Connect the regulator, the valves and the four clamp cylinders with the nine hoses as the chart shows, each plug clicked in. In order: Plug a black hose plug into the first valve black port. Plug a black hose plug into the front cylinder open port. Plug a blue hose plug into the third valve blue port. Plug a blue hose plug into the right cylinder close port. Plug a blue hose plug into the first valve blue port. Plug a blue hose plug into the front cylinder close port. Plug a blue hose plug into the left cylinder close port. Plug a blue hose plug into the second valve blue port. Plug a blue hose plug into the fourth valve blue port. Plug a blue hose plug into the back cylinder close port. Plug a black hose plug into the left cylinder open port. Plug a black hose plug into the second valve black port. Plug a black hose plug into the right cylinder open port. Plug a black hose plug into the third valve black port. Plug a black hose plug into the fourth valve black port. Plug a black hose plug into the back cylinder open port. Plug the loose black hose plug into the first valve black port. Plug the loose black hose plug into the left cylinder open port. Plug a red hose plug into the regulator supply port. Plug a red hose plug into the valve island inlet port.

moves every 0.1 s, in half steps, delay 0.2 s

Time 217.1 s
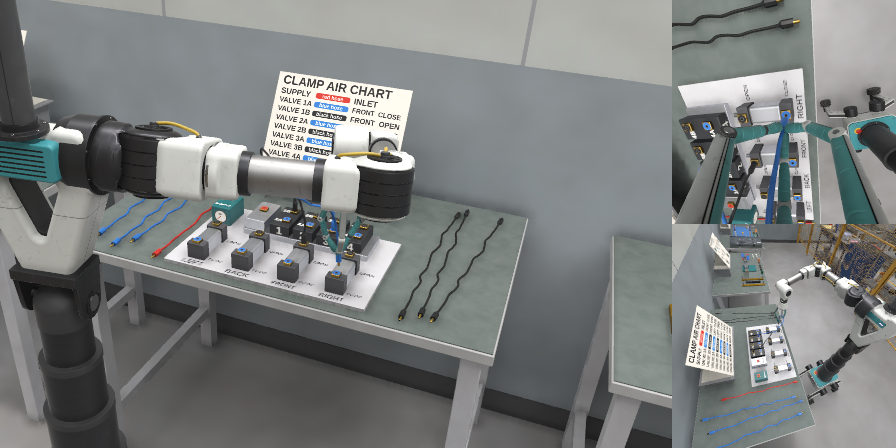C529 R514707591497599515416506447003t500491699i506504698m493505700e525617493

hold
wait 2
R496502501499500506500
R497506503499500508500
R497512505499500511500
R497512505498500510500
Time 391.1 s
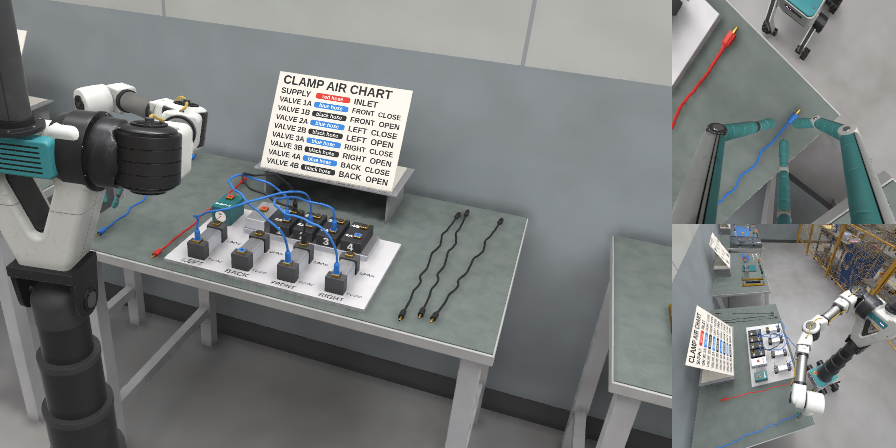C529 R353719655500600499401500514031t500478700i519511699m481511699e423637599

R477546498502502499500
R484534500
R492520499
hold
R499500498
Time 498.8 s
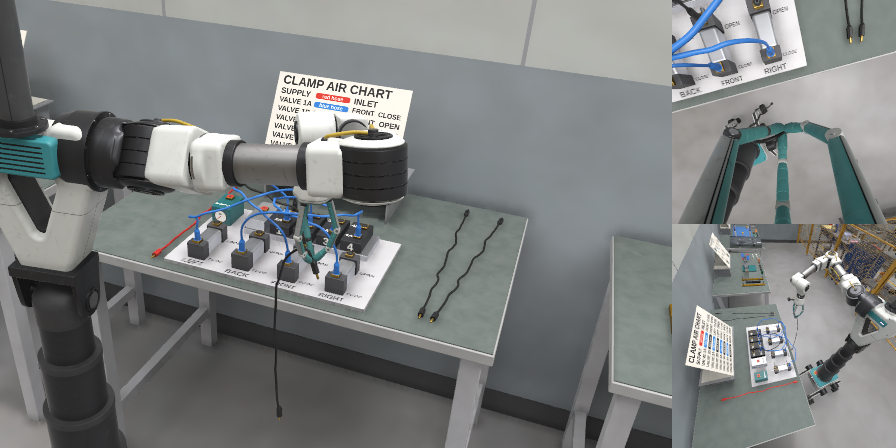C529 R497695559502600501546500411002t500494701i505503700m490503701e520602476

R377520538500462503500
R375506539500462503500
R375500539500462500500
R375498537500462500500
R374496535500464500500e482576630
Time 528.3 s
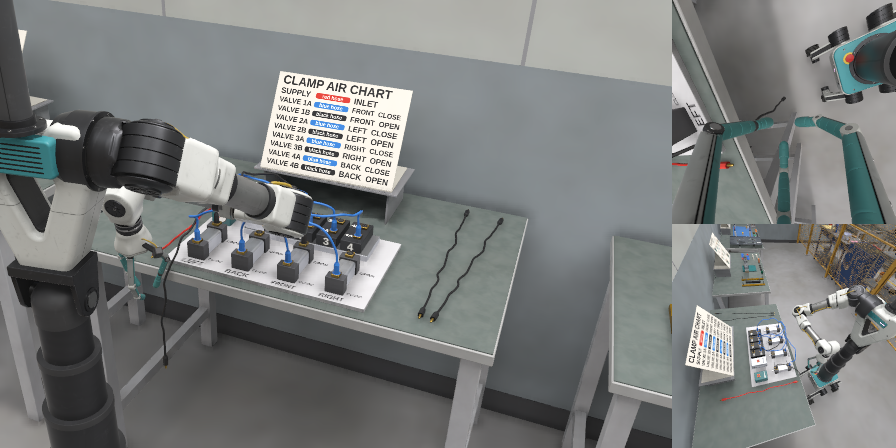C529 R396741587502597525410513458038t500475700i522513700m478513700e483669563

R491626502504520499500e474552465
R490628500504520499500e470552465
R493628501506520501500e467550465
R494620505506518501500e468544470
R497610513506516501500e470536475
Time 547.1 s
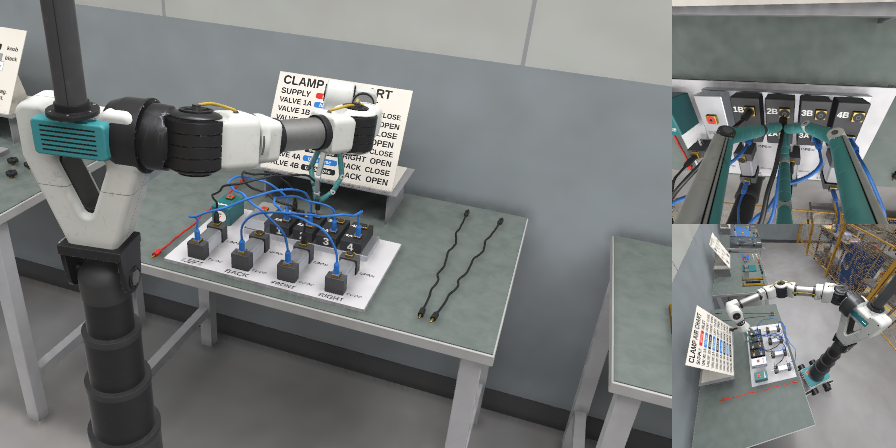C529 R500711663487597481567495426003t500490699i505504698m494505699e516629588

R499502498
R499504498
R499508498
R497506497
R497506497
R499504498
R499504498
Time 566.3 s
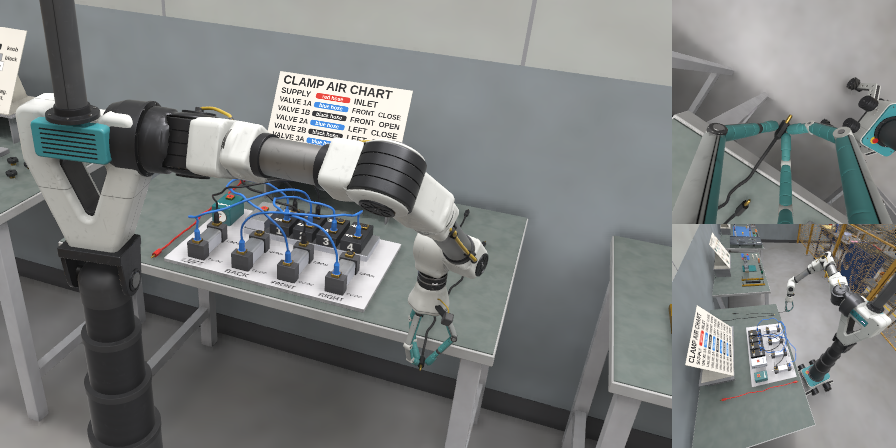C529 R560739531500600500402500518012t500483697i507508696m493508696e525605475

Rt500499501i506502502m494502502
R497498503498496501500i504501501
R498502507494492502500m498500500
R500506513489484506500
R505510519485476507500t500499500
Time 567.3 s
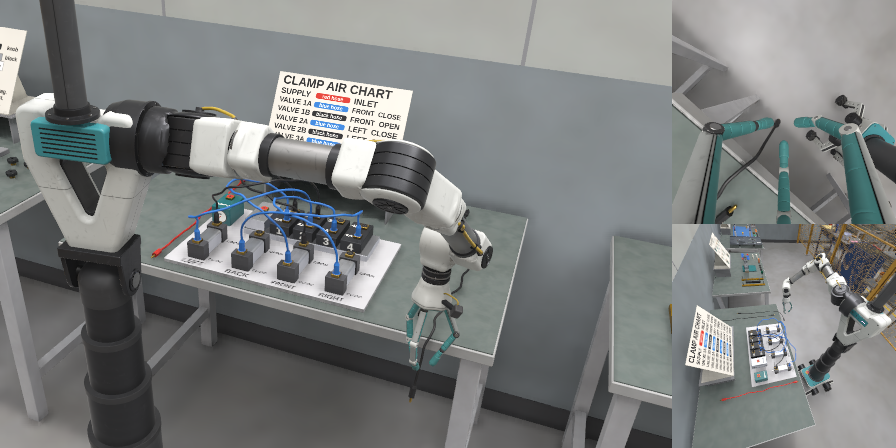C529 R561742534495599488400495500036t500475699i521512699m479512699e530608484

R507510518483474508500
R504506512488482504500
R501502507494490502500
R497500503
hold
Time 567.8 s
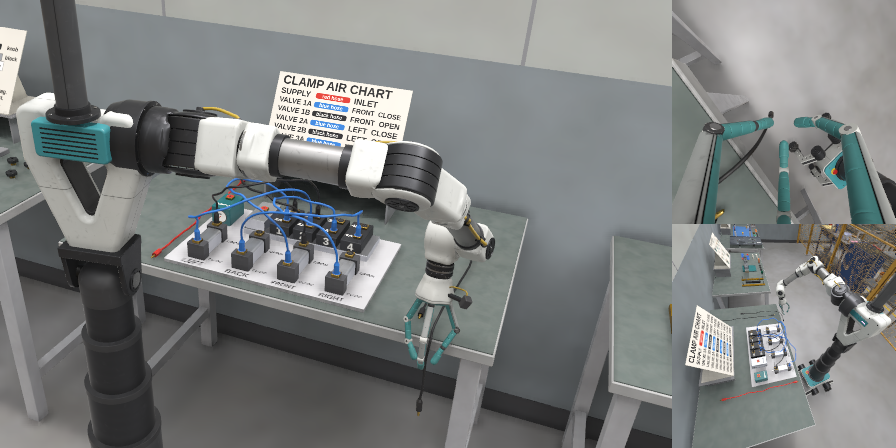C529 R563745537492597476403487481036t500475699i521512699m479512699e535613496

hold
hold
hold
hold
hold
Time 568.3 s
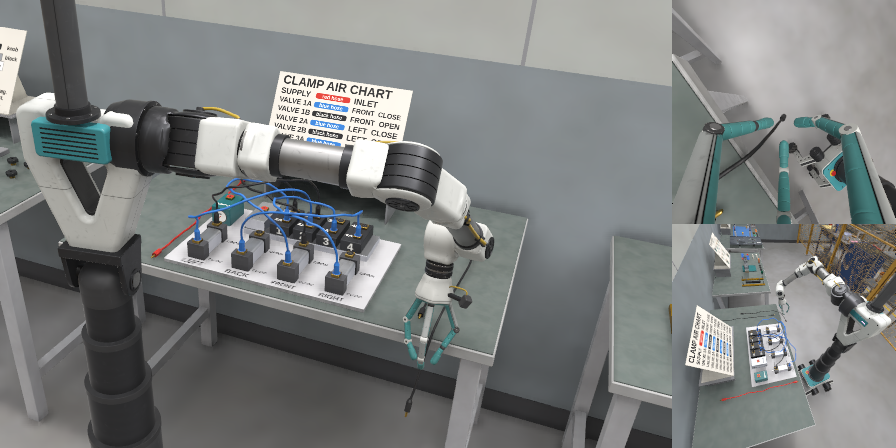C529 R563745537492597475403487480036t500475699i521512699m479512699e536614497

hold
R497496497
hold
hold
hold
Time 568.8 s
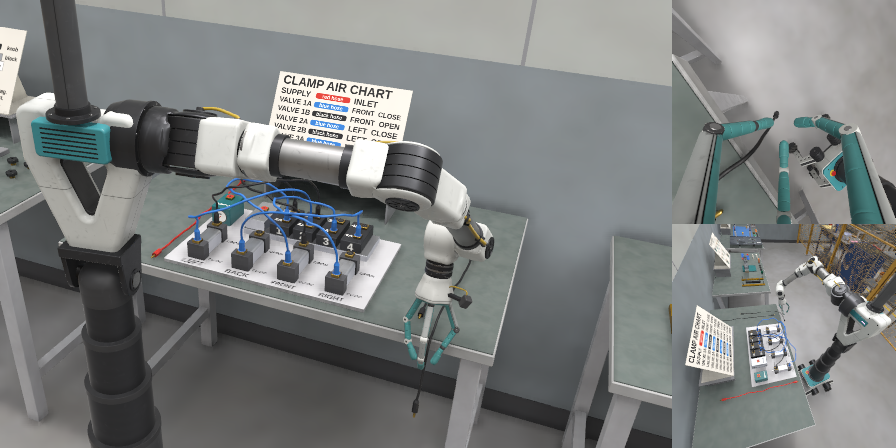C529 R563745537492597475403487480036t500475699i521512699m479512699e536614497

hold
hold
hold
hold
hold
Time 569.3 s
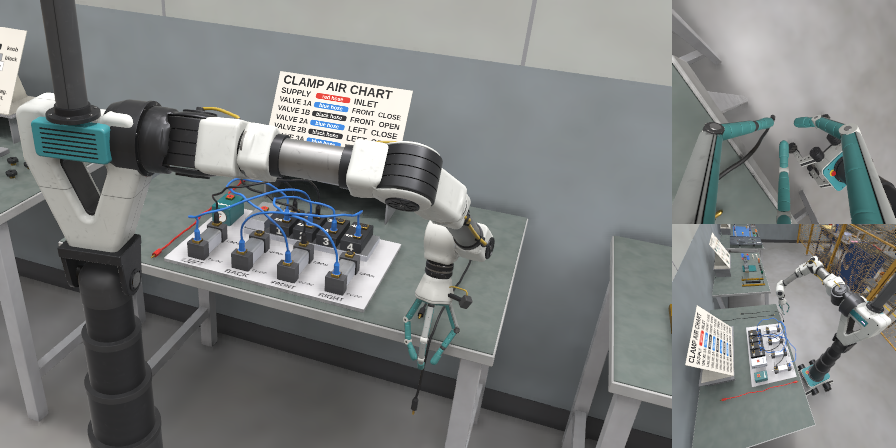C529 R563745537492597475403487480036t500475699i521512699m479512699e536613497

hold
hold
hold
hold
hold
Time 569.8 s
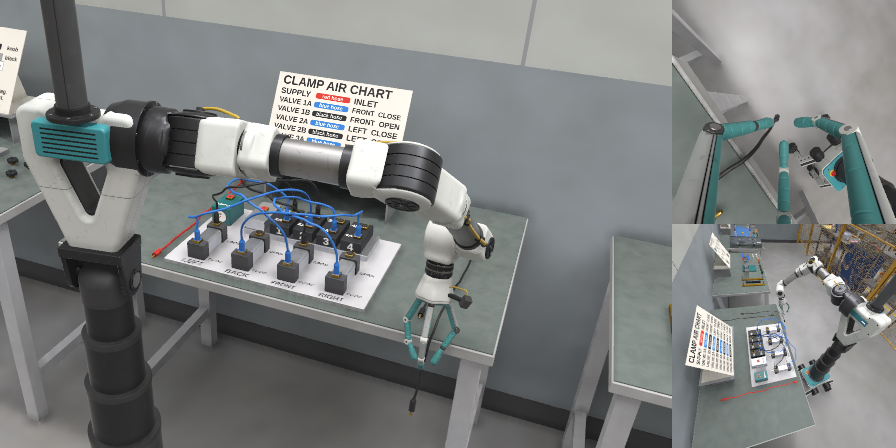C529 R563745537492597475403487480036t500475699i521512699m479512699e536613497

hold
hold
hold
hold
hold
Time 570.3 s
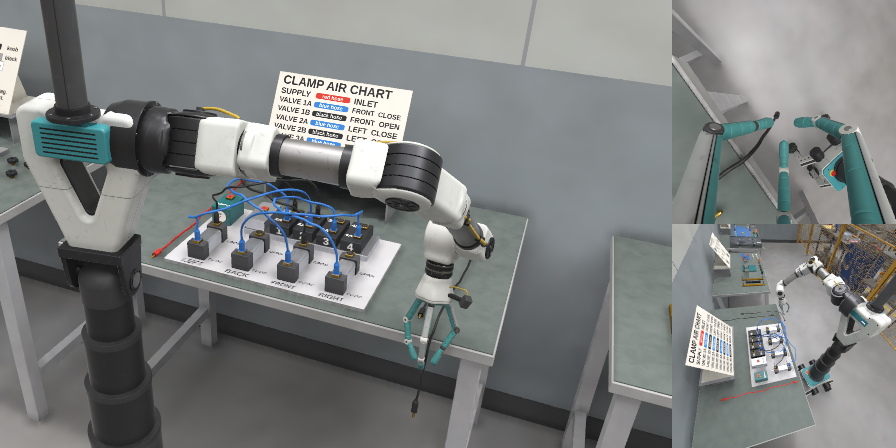C529 R563745537492597475403487480036t500475699i521512699m479512699e536613497

hold
hold
hold
hold
hold
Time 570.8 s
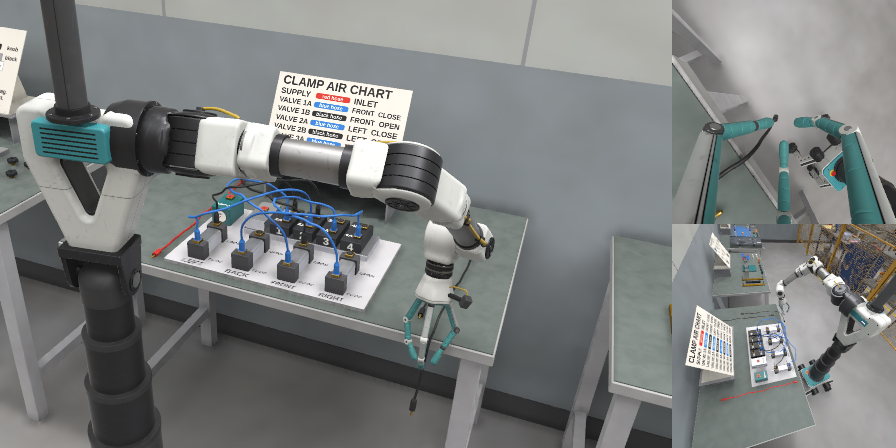C529 R563745537492597475403487480036t500475699i521512699m479512699e536613497

hold
hold
hold
hold
R495508494507500499500
R491520486513500497500
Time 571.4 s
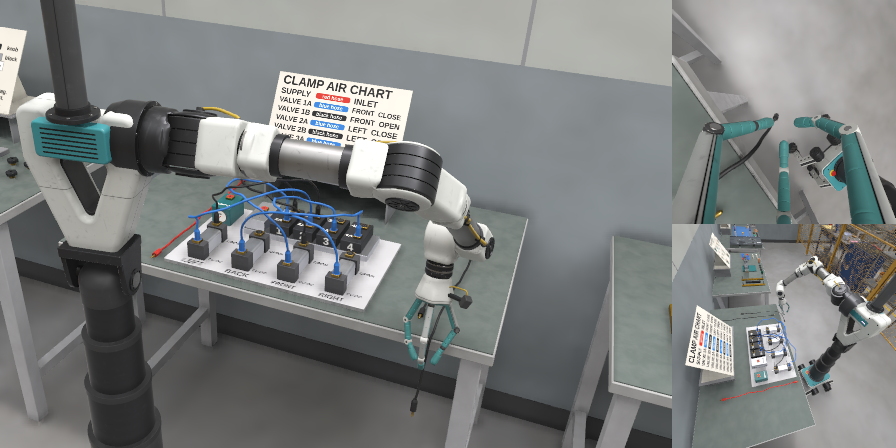C529 R563745537492597475403487480036t500475699i521512699m479512699e536613497

R485538476523500497500
R482550468532500495500e487498462
R483558470533500494500e487504462
R487558474533502494500e489510470
R490556485531502493500e497514490
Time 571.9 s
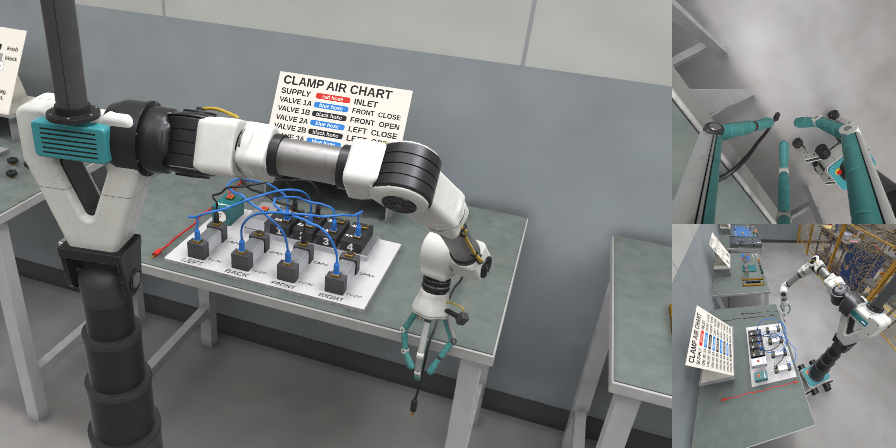C529 R561752534494599488403491479036t500475699i521512699m479512699e534612493

R496554488526502494500e500516497
R497544493522500495500e503518503
R496534495516500495500e503520503
R496518498510500497500e503516503
hold
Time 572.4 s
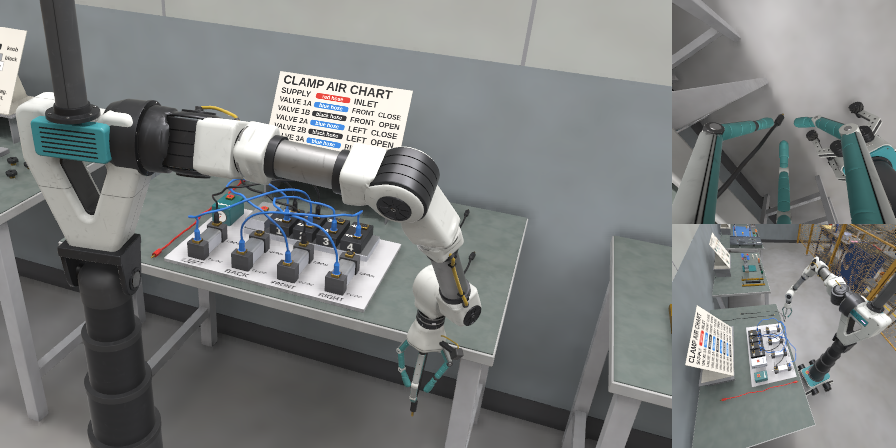C529 R561763533497600507402499478036t500475699i521512699m479512699e533614489

hold
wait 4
R495494504
hold
hold
hold
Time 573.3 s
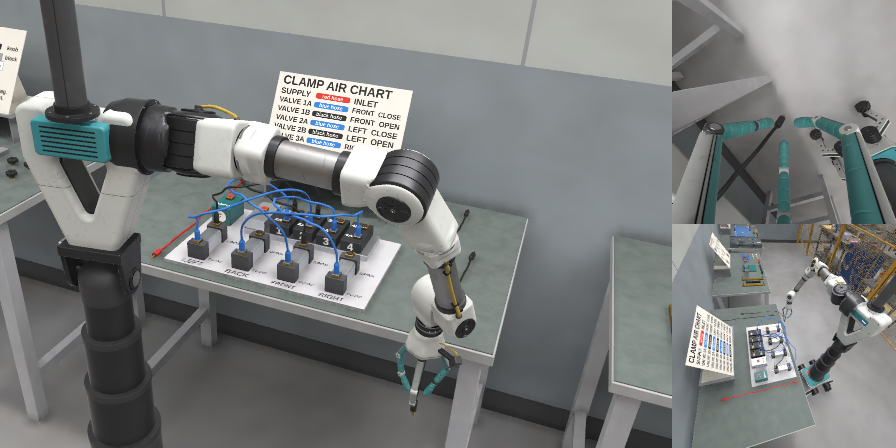C529 R561765533498599510402501478036t500475699i521512699m479512699e533615489

hold
R498500504t500502499i497498499m503498499
R499508508t500507498i491495497m509495497
R501518514t500500501i499499500m501500500e515518534
R502526519t500506499i493496498m507496498e518522547
R501528517t500499501i502501502m498501502e516522549
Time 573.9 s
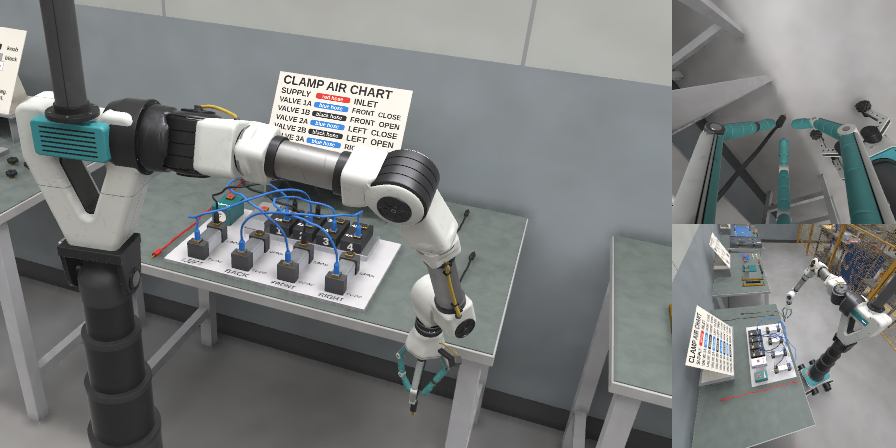C529 R561766534498599510402501478024t500480698i515509698m485509697e533615490

R503522516t500502500i498499500m501499500e513520541
R500514510t500509498i489494497m511494497
R499506508t500499500i500500501m499501500
Rt500506498i493496498m508496498
Rt500496502i507504502m493504503
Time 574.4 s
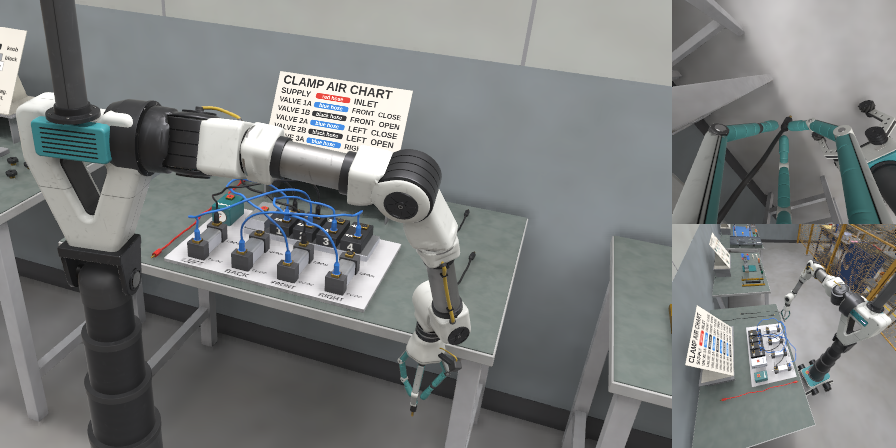C529 R562772536498599510402500478017t500483698i512507698m488507697e536618498

hold
Rt500497502i506503502m494503502
hold
Rt500502500i499499500m502499500
Rt500505500i496498500m504498500
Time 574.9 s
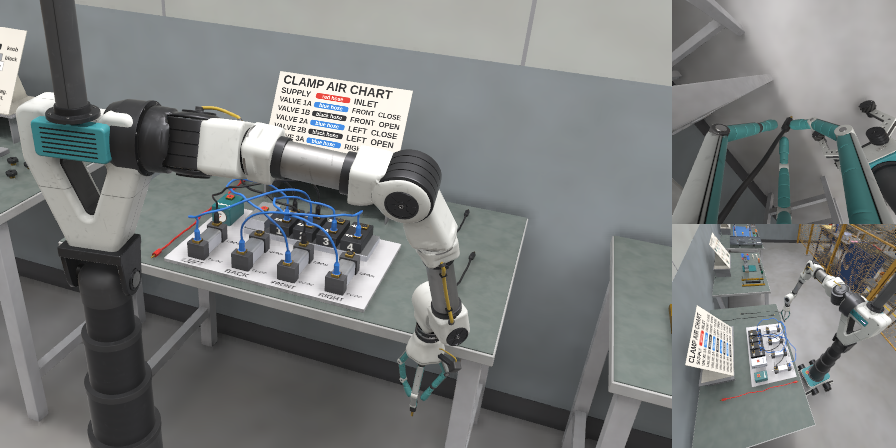C529 R562773537498599510402501478022t500482700i515509699m485509699e536619499

Rt500505500
Rt500505500i496498500m504498500
Rt500505500i496498500m504498500
Rt500505500m504498500
Rt500505500i496498500m504498500
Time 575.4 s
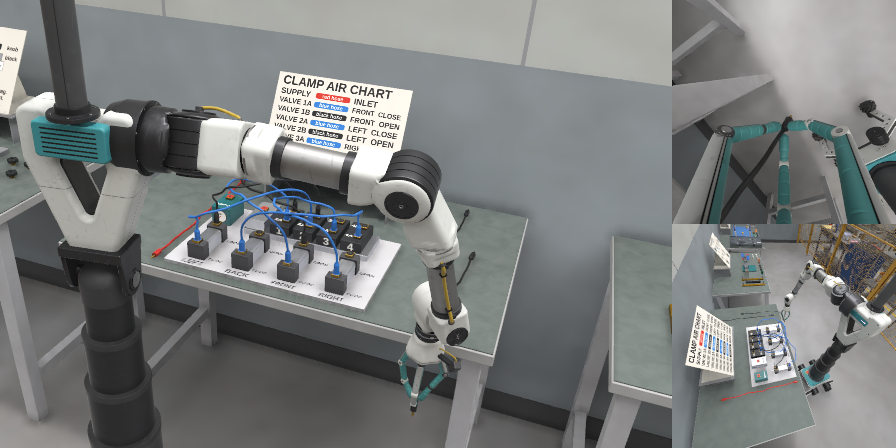C529 R562773537498599510402501478011t500489700i510506699m490506699e536619499

Rt500506500i501500500m504497500
Rt500506500i501500500m500499500
Rt500509496i490494496m510493495
Rt500509496m511492495
Ri490494497
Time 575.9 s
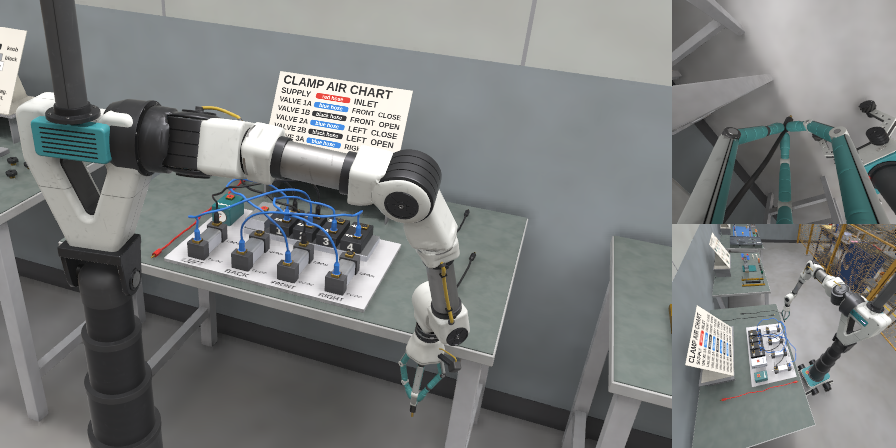C529 R562773537498599510402501478005t500494701i509505699m492507700e536619499

hold
hold
R496478498
R495460494
R494434489
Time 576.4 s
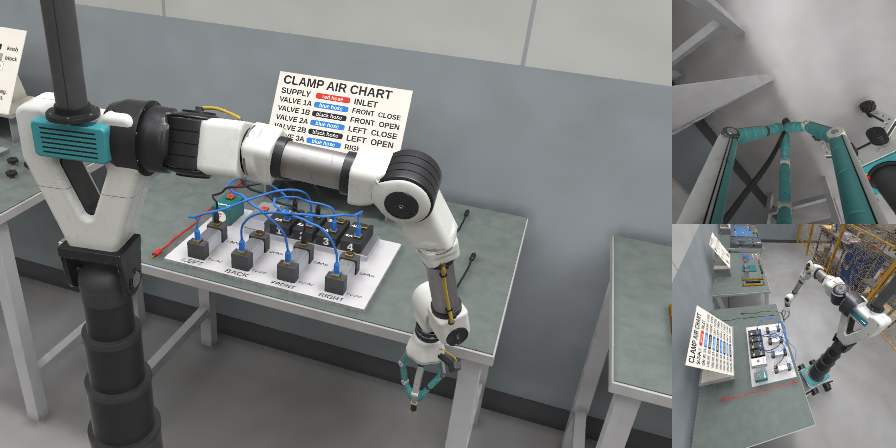C529 R562773537498599510402501478003t500493700i506503699m492506700e536619499

R494416487
R493402485e484430464
R492396483
R491390486499496498500
R494386492497492497500
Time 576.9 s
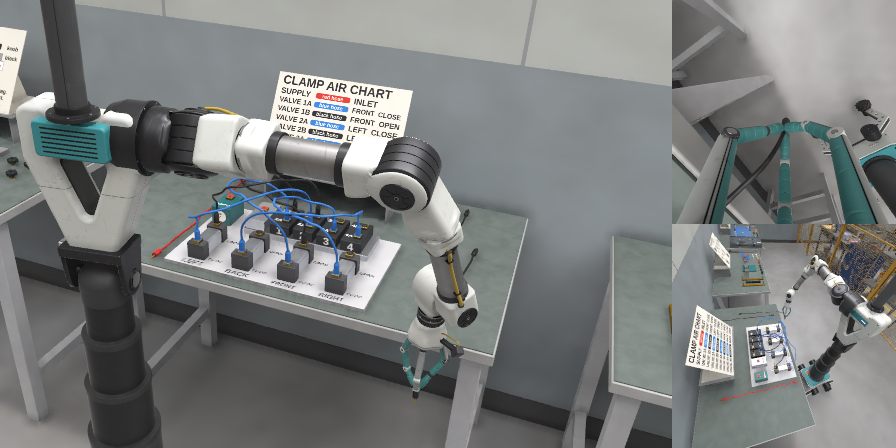C529 R562761535499599511402501479003t500494700i506503699m492506700e534610491

R497380497495486494500
R499376498494484492500
R500370503492480491500
R498366501492478491500e456422471
R496362501492478491500e452424469
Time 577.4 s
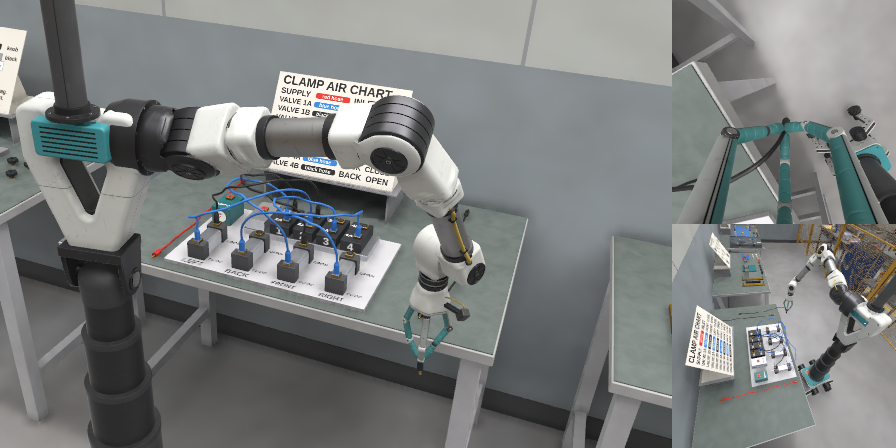C529 R561738533501600508404504473003t500494700i506503699m492506700e528592485

R494362499492478491500e446426469
R493364501493478488500e446430472
R493370501493478488500e445444467
R494374499492478491500e445454464
R497378497492476491500e447462466
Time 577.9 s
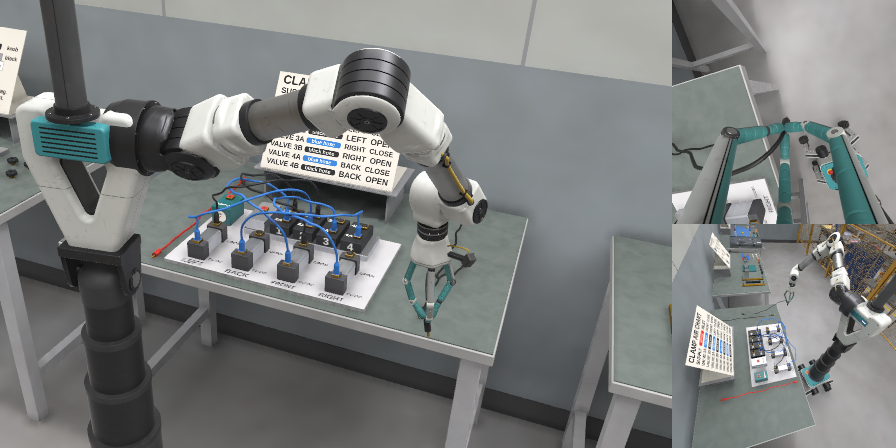C529 R561710532508600504410509458003t500494700i506503699m492506700e517573480

R497382497494476492500
R497386500494474492500
R496390501495474494500
R496392501493472495500
R494396502495472497500e463492471
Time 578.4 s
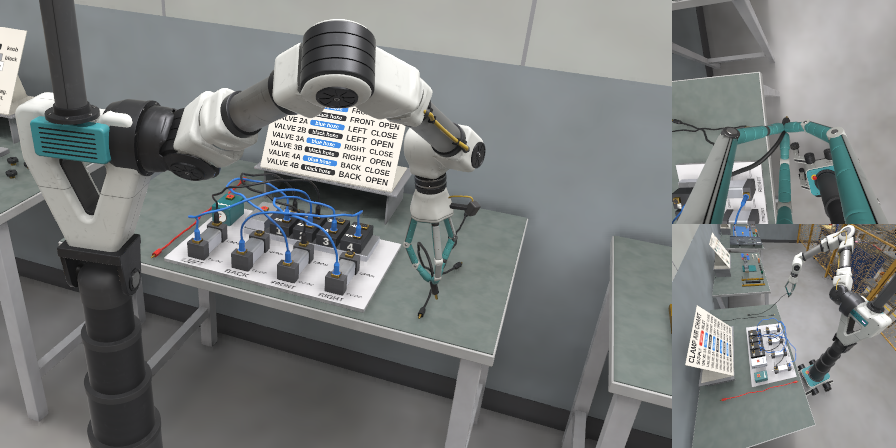C529 R561686532515599501419513443003t500494700i506503699m492506700e504562473

R493396503495472497500e472514459
R494396505496472495500e483538447
R494396505495472494500e493552447
R494398502493472495500e501560450
R493400501493472495500e509564460
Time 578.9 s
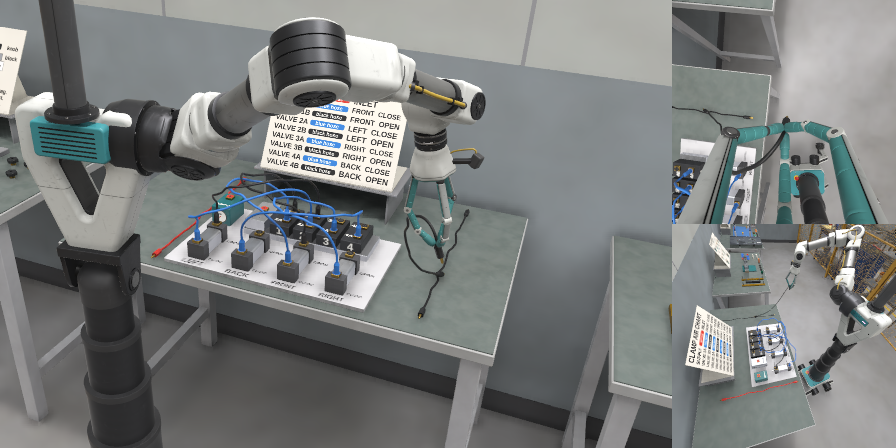C529 R561664532518598500432513427003t500494700i506503699m492506700e495560466

R493398501493472495500e516564466
R494396502495472497500e524562476
R494396502493472495500e531562485
R496398501493474495500e537560495
R496398501493474495500e537548504
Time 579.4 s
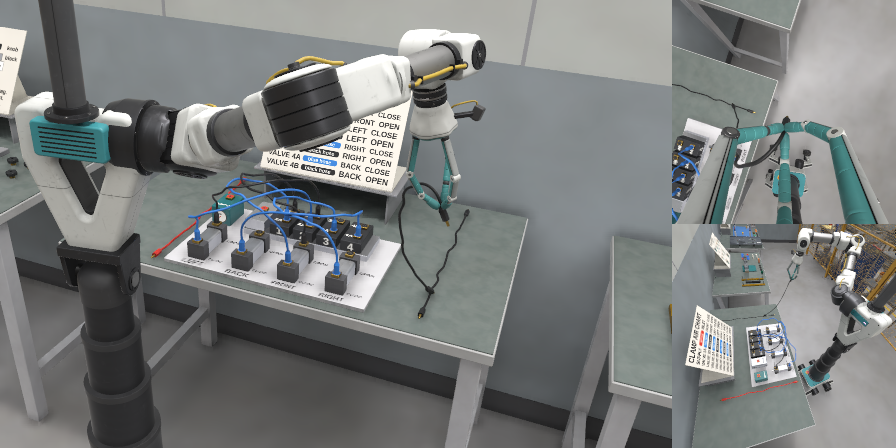C529 R560643532522598501449512415003t500493700i506503699m492506700e495572456

R496398501495474497500e526522510
R494412502495476497500
R493432501495482497500
R493460501497488497500
R496480501
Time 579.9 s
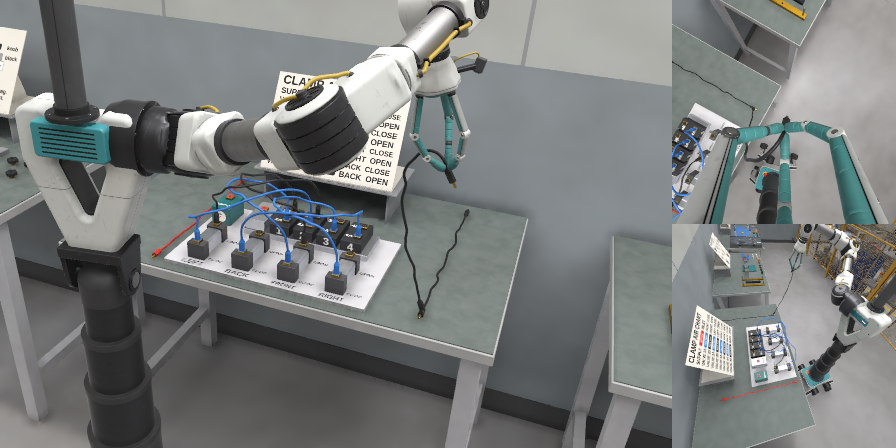C529 R560623532525597502466510406003t500493700i506503699m492506700e500579456

hold
hold
hold
hold
hold
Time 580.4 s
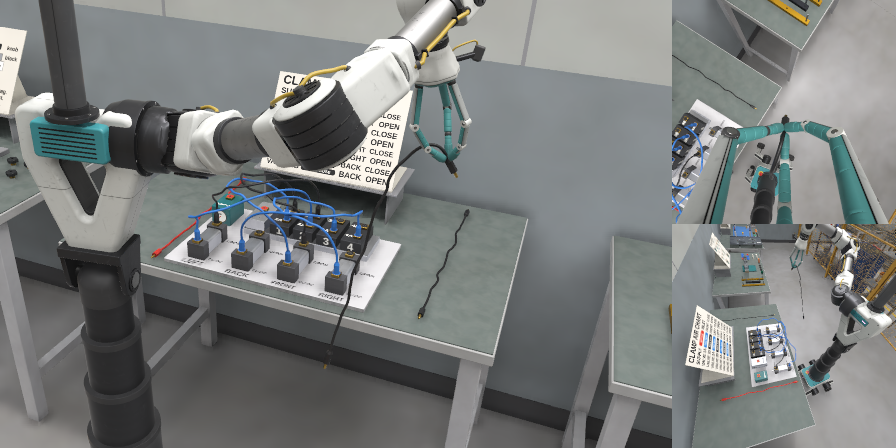C529 R560618532526596502471510405003t500494700i507503699m492506700e500578457

hold
R498500504
hold
hold
hold
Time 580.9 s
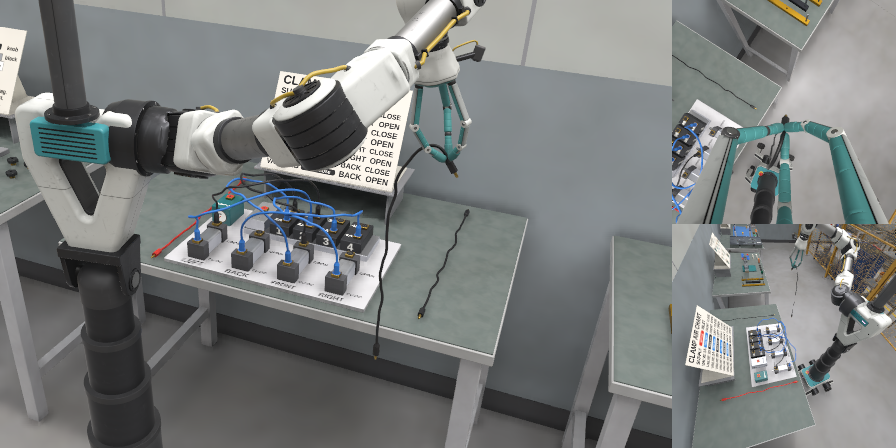C529 R560619532526596502471510405003t500494700i507503699m492506700e500578457

hold
hold
hold
hold
hold
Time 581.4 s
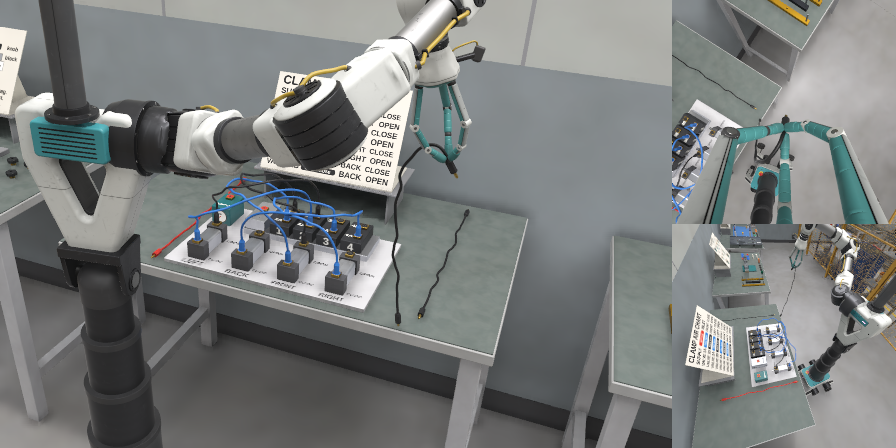C529 R560619532526596502471510405003t500494700i507503699m492506700e500578457

hold
hold
hold
hold
hold
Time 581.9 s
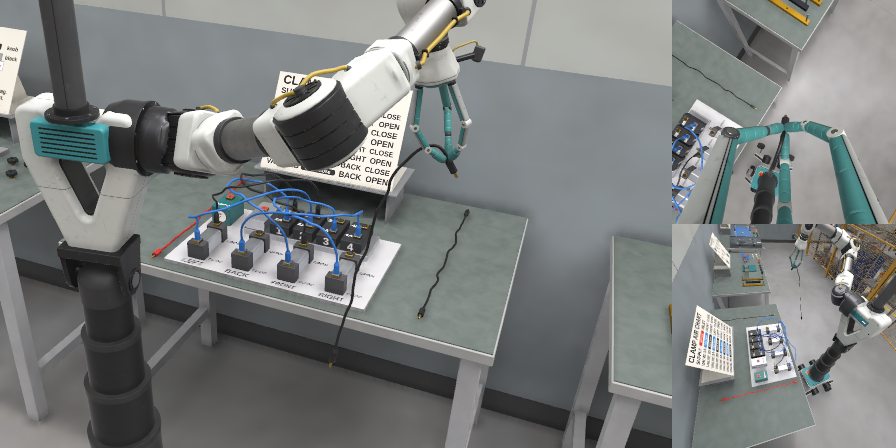C529 R560619532526596502471510405003t500494700i507503699m492506700e500578457

hold
hold
hold
hold
hold
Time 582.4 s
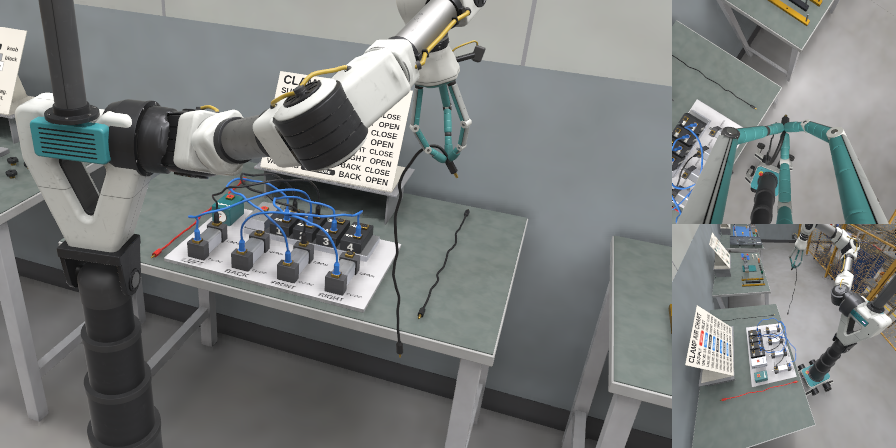C529 R560619532526596502471510405003t500494700i507503699m492506700e500578457

hold
hold
hold
hold
hold
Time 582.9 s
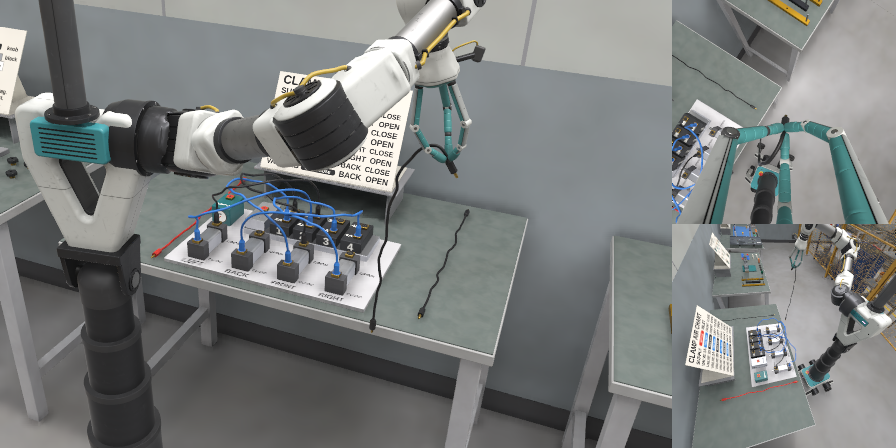C529 R560619532526596502471510405003t500494700i507503699m492506700e500578457

hold
hold
hold
hold
hold
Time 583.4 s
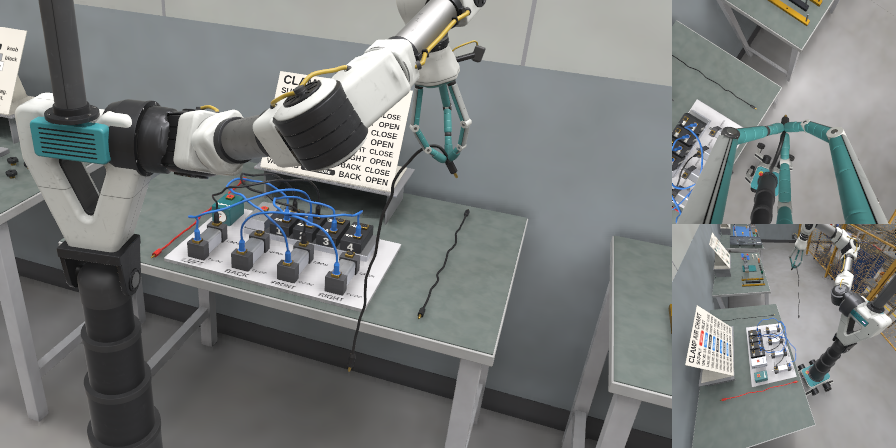C529 R560619532526596502471510405003t500494700i507502699m492506700e500578457

hold
hold
hold
hold
hold
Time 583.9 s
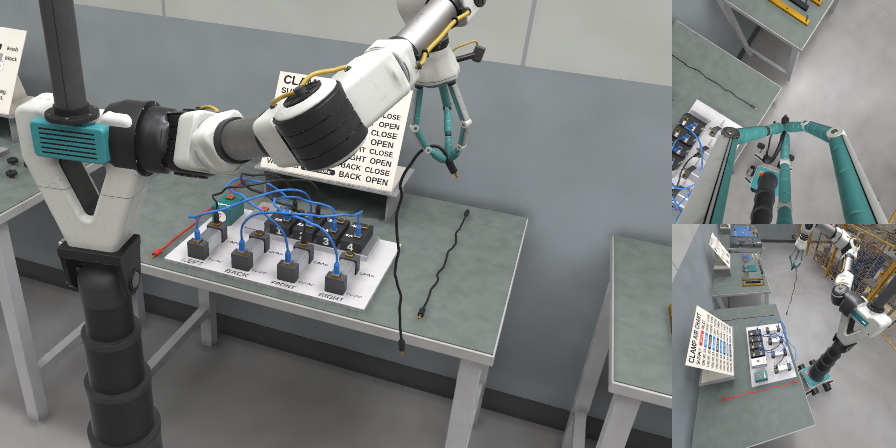C529 R560619532526596502471510405003t500494700i507502699m492506700e500578457

hold
hold
hold
hold
hold
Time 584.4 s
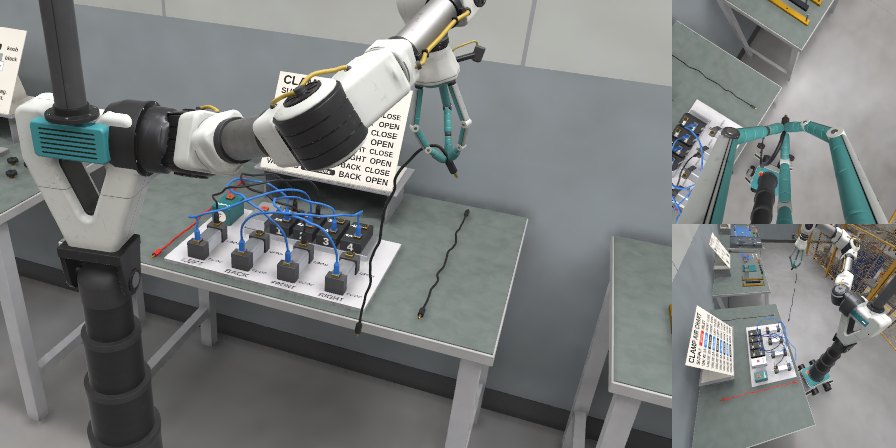C529 R560619532526596502471510405003t500494700i506502699m492506700e500578457

hold
hold
hold
hold
hold
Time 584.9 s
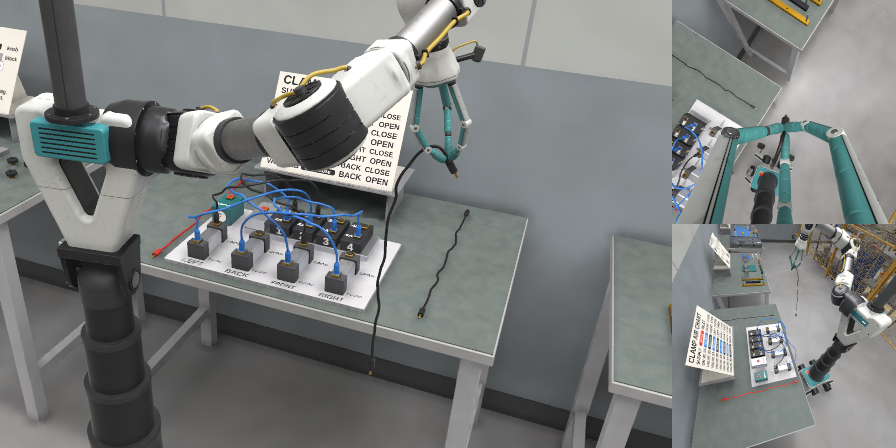C529 R560619532526596502471510405003t500494700i506502699m492506700e500578457

hold
hold
hold
hold
hold
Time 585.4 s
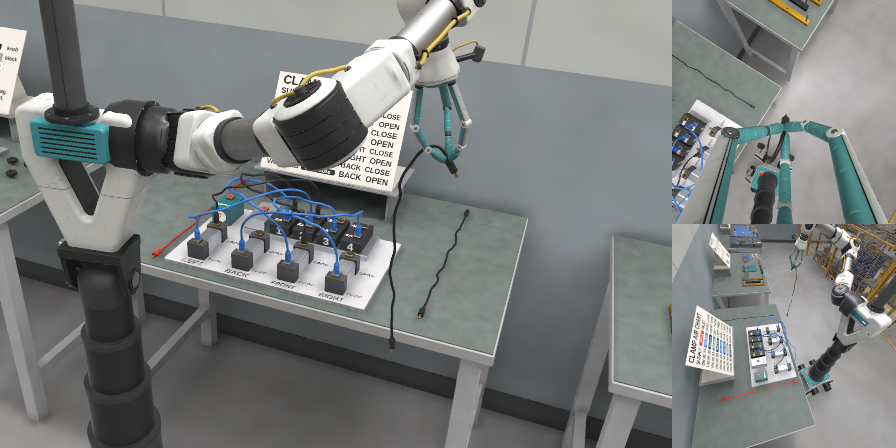C529 R560619532526596502471510405003t500494700i506502699m492506700e500578457

hold
hold
hold
hold
hold
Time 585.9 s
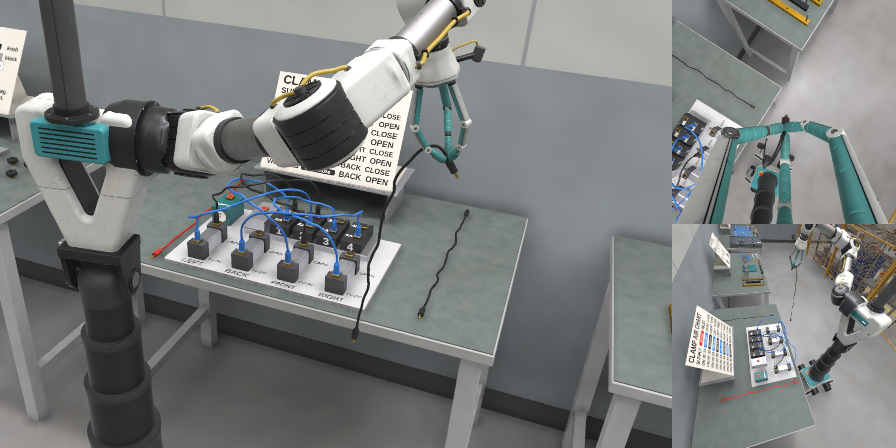C529 R560619532526596502471510405003t500494700i506502699m492506700e500578457

hold
hold
hold
hold
hold
